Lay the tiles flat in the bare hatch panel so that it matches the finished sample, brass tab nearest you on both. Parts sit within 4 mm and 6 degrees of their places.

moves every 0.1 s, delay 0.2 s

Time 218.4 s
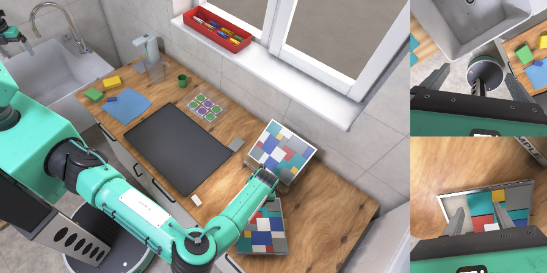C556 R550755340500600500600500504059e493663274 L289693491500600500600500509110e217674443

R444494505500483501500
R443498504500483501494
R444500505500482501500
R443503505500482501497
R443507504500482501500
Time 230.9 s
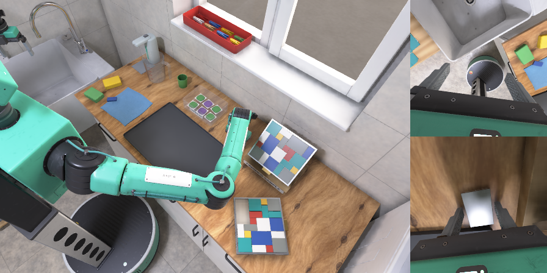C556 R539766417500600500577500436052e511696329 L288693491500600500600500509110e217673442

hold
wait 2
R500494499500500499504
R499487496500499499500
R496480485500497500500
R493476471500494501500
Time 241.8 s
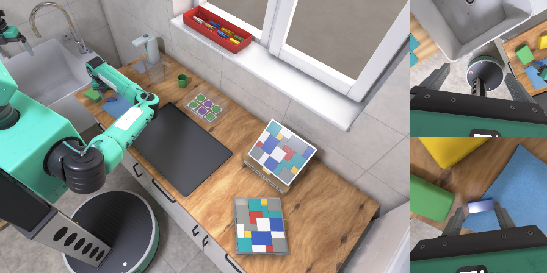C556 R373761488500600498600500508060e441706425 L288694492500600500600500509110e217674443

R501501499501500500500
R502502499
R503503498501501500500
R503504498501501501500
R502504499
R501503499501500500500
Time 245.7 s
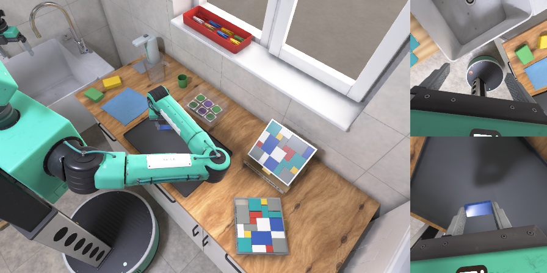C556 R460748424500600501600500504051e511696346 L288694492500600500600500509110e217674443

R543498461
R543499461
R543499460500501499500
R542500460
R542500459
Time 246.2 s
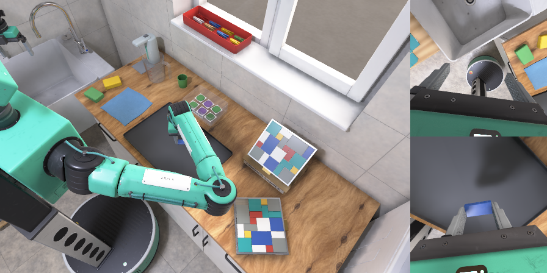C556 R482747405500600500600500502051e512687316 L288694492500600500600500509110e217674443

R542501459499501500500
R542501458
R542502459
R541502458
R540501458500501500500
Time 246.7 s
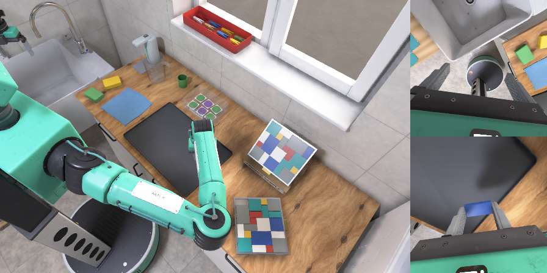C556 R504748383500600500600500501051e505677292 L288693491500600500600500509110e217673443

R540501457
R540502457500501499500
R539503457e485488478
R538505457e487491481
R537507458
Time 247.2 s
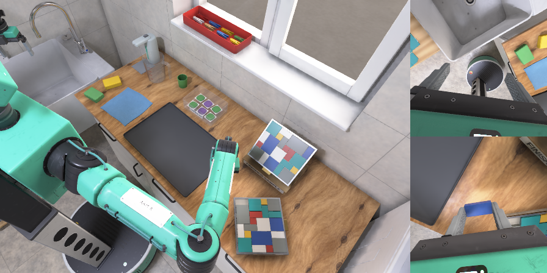C556 R525750362500600500600500500051e496667277 L288694491500600500600500509110e217674443

R533511462
R526516467
R516514480
R507513491
hold
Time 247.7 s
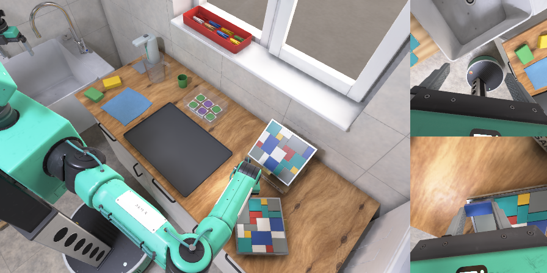C556 R540756344500600500600500500051e493664273 L288693491500600500600500509110e217673443

R500502499
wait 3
R499499500
R498499501
R497499501
R498499501
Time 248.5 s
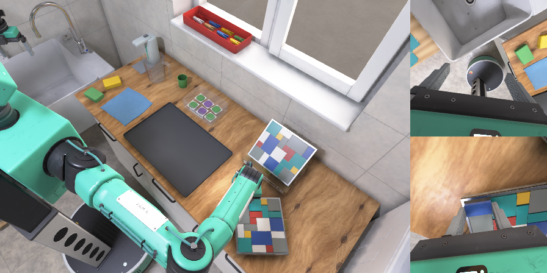C556 R541758344501600500600499500051e493665273 L288693491500600500600500509110e217673443

hold
hold
hold
R499500499
R499501498
R499503498
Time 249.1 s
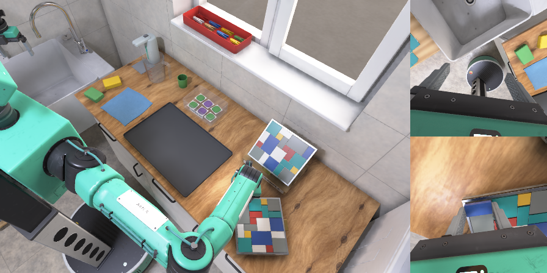C556 R540758344501600500600499500051e494665274 L288693491500600500600500509110e217673443

R500503498
R500502499
R499501499
R499501499
hold
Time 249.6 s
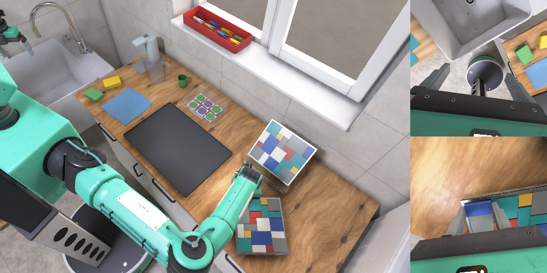C556 R540760344501600500600499500051e494665274 L288693491500600500600500509110e217673443

hold
R499500499
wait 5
R499499498
hold
hold
hold
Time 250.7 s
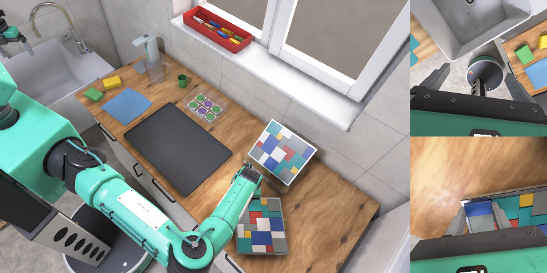C556 R540760343501600500600499500051e494665274 L288693491500600500600500509110e217673443

hold
hold
R500499500
hold
R501499500
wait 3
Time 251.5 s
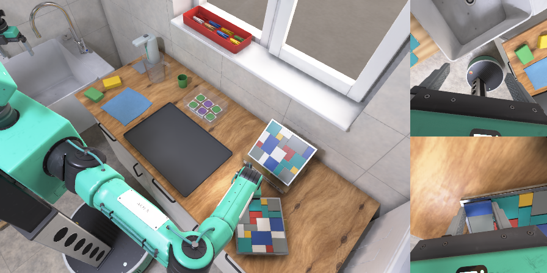C556 R541760344500600500600500500051e494665274 L288693491500600500600500509110e217673443

R499499499500500500515
R499499499500500500507
hold
hold
hold
hold
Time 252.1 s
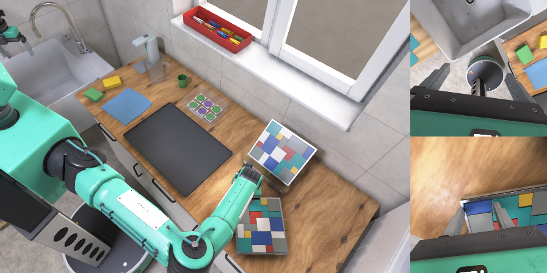C556 R541760344500600500600500500058e494665274 L288693491500600500600500509110e217673443

R499494499
R499488499
R499477499
R499467500500500500511
R497458498
R495452497500500500523e488495487
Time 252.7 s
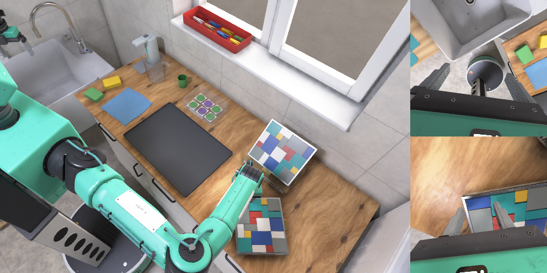C556 R541752343500600500600500500059e492663272 L288693491500600500600500509110e217673443

R492450495e487495486
R489451492500500501512e486494486
R486452490e485492485
R484455488500500500513
R484459488
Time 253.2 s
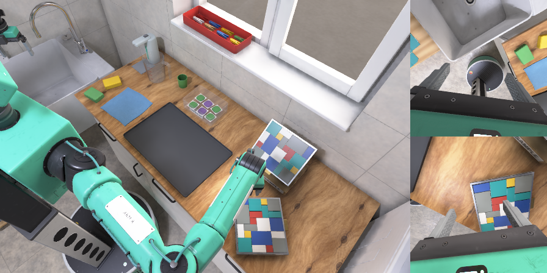C556 R536727340500600500600500500094e485660264 L288693491500600500600500509110e217673443

R485467488500500500503
R489476491
R493485494
R496493497
hold
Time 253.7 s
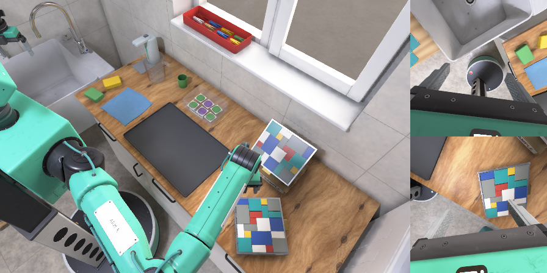C556 R530712336501600500600499500110e478656259 L288693491500600500600500509110e217673443

hold
hold
hold
hold
hold
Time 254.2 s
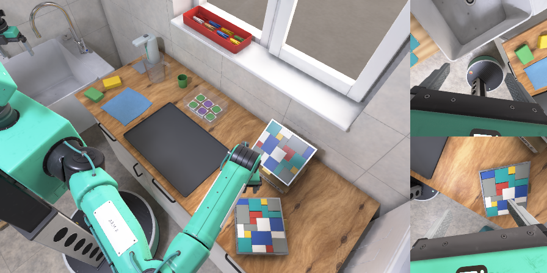C556 R530712336500600500600500500110e478656258 L288693491500600500600500509110e217673443

hold
hold
hold
hold
hold
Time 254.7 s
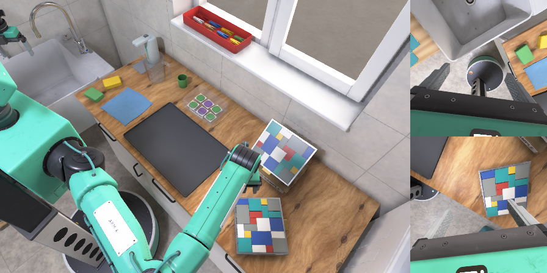C556 R530712336500600500600500500110e478656258 L288693491500600500600500509110e217673443

done
